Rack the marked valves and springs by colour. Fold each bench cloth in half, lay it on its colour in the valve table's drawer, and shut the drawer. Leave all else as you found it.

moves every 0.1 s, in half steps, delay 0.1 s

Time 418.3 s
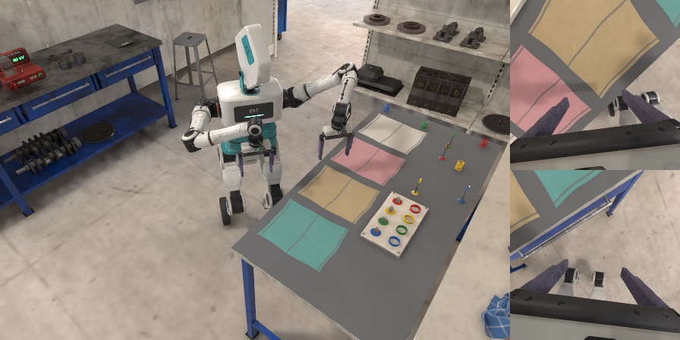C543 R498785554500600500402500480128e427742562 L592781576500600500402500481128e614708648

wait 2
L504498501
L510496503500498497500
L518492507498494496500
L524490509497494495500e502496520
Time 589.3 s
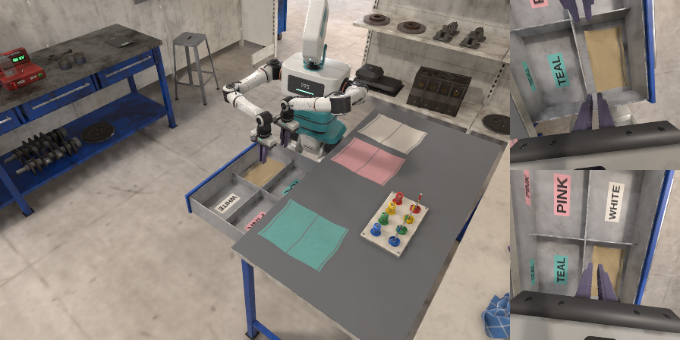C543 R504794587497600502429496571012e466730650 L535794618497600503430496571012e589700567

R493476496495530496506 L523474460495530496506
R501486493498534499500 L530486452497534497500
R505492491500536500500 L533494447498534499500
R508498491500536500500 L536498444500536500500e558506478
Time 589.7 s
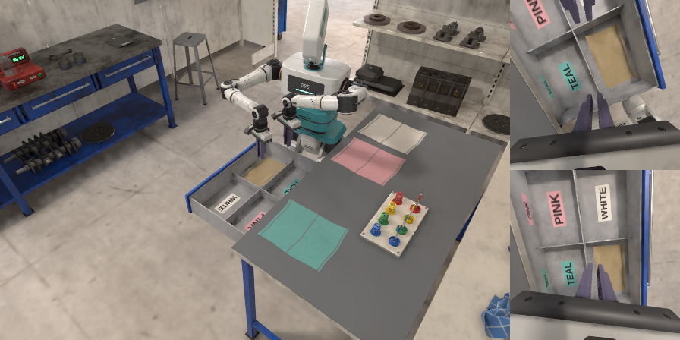C543 R503788586500600500445500584012e465729650 L540789610500600500446500584012e596699564

R510498491500534500507 L535498443500536500507e561504480
R512498492500534500500 L530498442498536499500
R514498493500536500500 L526500441498536499500
R515500494500536500500 L524498440500536500500
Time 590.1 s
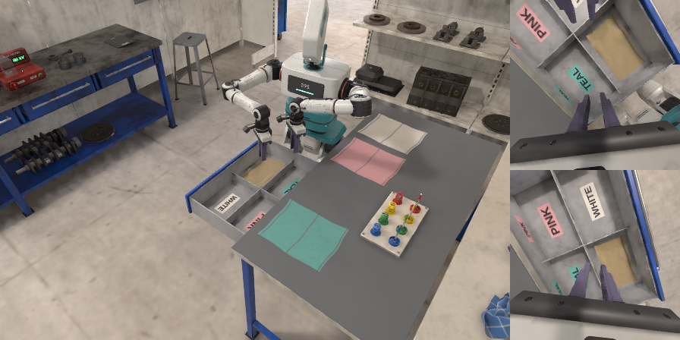C543 R506788584500600500474500596025e468728648 L548788596500600500474500597025e612702559

R515500494500536500506 L523498441500534500506
R517500496498536499500 L523498441498534499500
R519498495498534499500 L520498441498536499500
R524498494500534500500 L519498440500536500500
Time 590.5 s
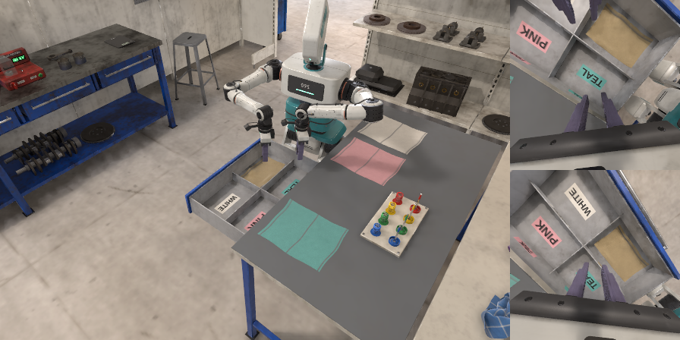C543 R509788583500600500498500600031e469729646 L552788584500600500498500600031e621704557

R526496493500536500507 L516498440500536500507e533506498
R528496495500536500500 L514498439498536499500
R528498495500534500500 L513496441497536500500
R531498494500534500500 L512496442499536502500
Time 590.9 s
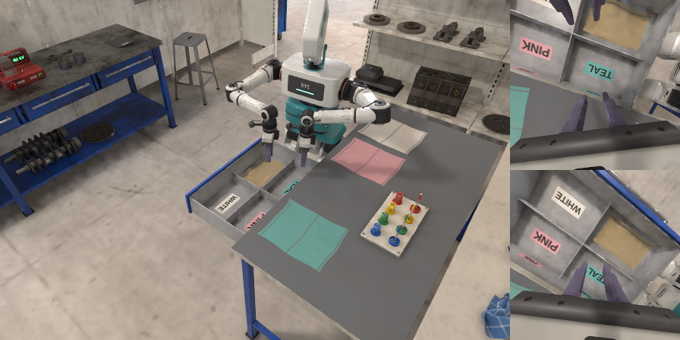C543 R515787582500600500528500596038e473728642 L557787569500600500528500596038e630707556

R531498494500536500510 L512496442500536500510
R532498493500536500500 L509498445498536499500
R533498491500534500500 L505498450498536499500
R532498490500532500500 L504498454500532500500
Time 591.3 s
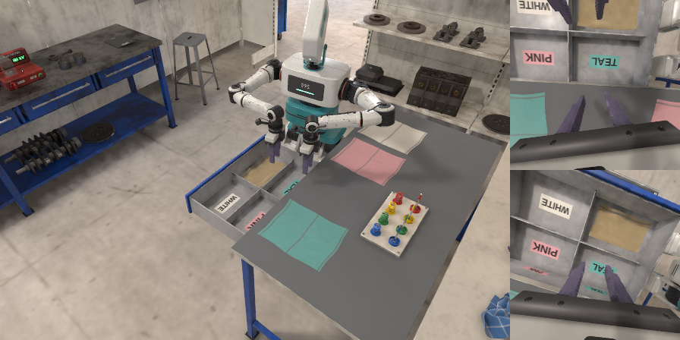C543 R522787580500600500550500586048e476728639 L559787558500600500551500586048e633709556

R526498490498528499500 L505498460499526502500
R521498494498520499500 L503500471499520502500
R515498497500512500500 L501500480498514499500e497496500
Le496490502
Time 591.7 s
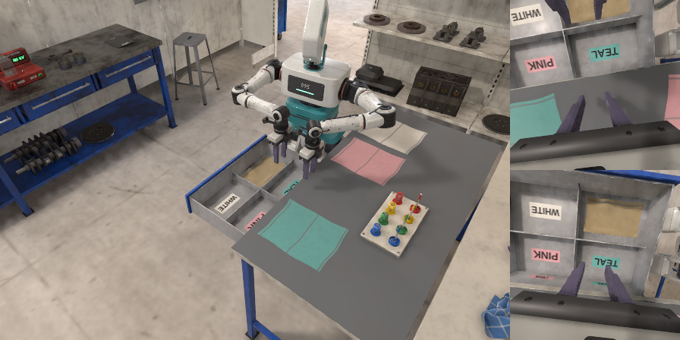C543 R528786578500600500568500573048e481728636 L560786549500600500568500573048e634710556

R501500498
L500500500
hold
hold
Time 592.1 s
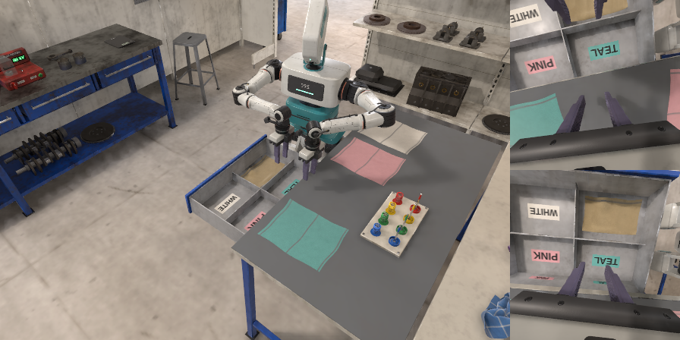C543 R529786578500600500569500573048e481728636 L560786548501600500569500572048e633709556

B500500504
B499500510
B499500516
B499500523
B498500530
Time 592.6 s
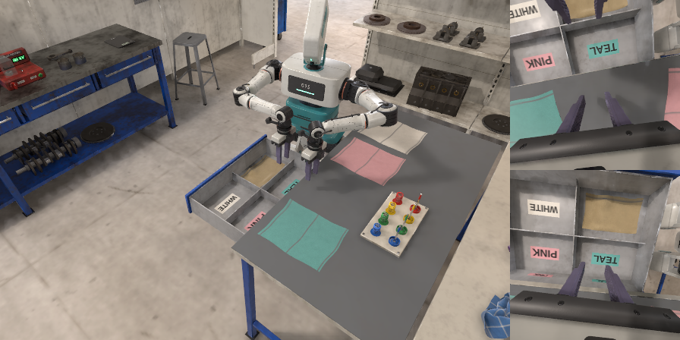C543 R532786577500600500566500575048e483728631 L565786548501600500567500575048e639709559

B497500536
R503500500 L503500500 B497500542
B497500548
B497500554
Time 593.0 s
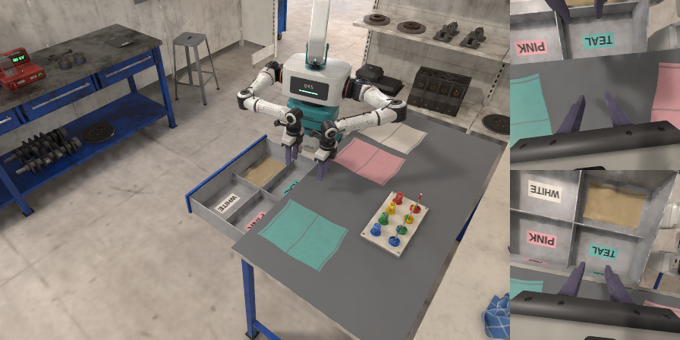C543 R543786573500600500558500581048e488728623 L578786547501600500559500581048e650709565

L502500501 B496500558
B496499563
B495499567
B495500571
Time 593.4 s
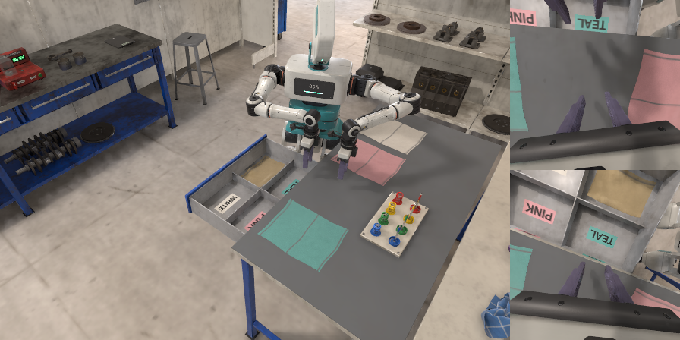C543 R566786569500600500540500591048e504728605 L606786551500600500541500591048e675709586

B495500574
B495500577
B495500580
B495499581
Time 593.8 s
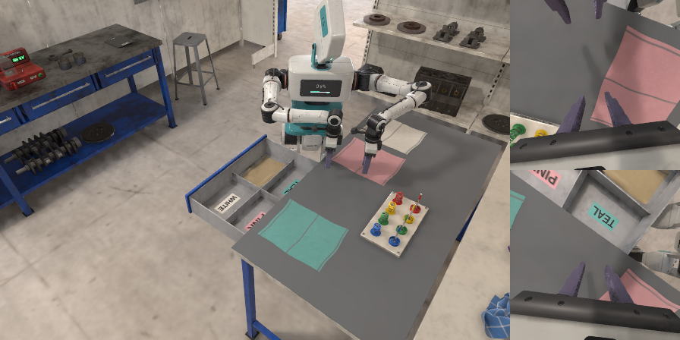C543 R589786569500600500521500598048e518728594 L631786560500600500522500598048e690709605

R502500501 B494499582
L500500500500500500500 B494500583
B495500583
L502500501 B495499582
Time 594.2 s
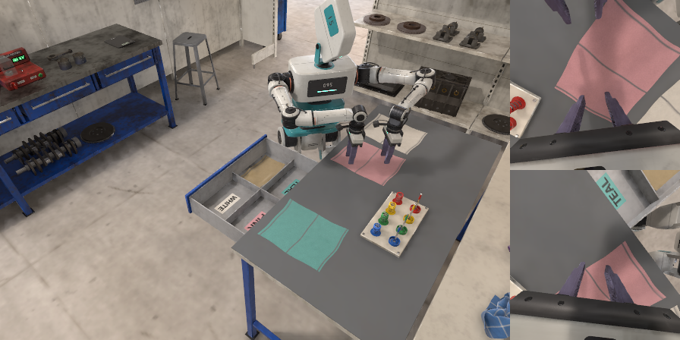C543 R616786577500600500496500600048e542728583 L660786578500600500497500600048e706710637

B495499581
B495500579
B495500577
B495500574
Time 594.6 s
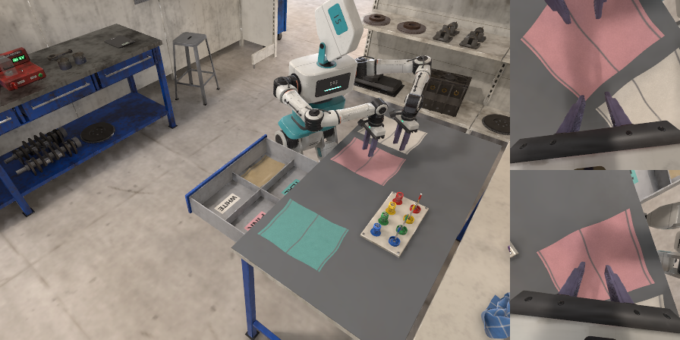C543 R641786590500600500471500596048e568728578 L683786603500600500472500596048e713710671

B495500571
B495500567
B496499563
L498500499 B496499558
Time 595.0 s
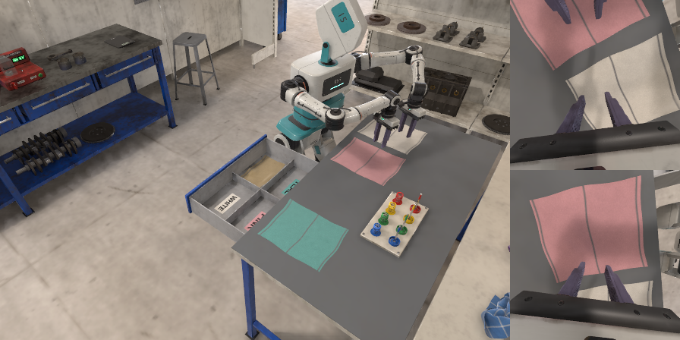C543 R659786608500600500451500587048e591728579 L698786629500600500451500587048e712710702

B497500553
B497500547
R501500498 B497500542
B497500536
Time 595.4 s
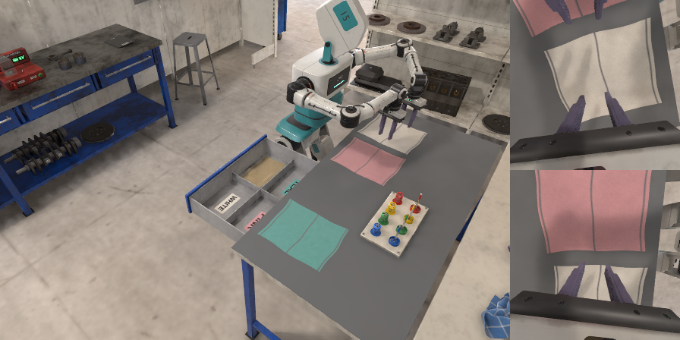C543 R671786624500600500436500577048e610728584 L705786652500600500436500577048e705710728

B498500530
R498500499 L501500498 B499500523
B499500516
L500500497 B499500509
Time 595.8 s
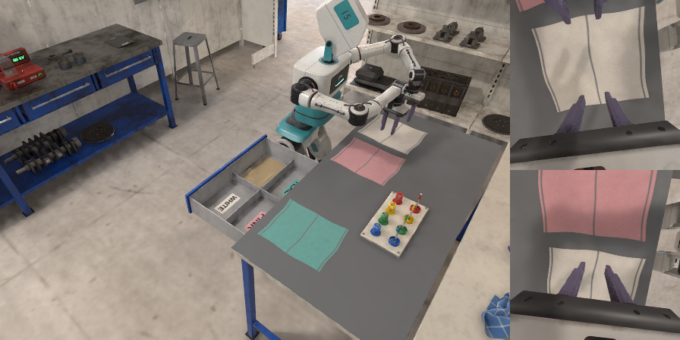C543 R676786632500600500429500571048e617728587 L707786663500600500430500571048e701710737

hold
hold
R500508500 L500508500
R500518500 L499518502
